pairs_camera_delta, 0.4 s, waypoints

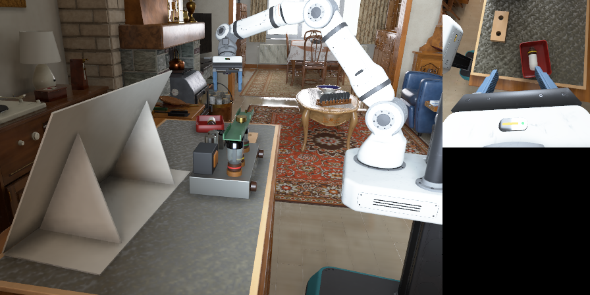R 24 -222 1351, 1 96 -26, -100 0 -2, 80. Camera 1333, 0 -94 -34

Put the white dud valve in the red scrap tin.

done
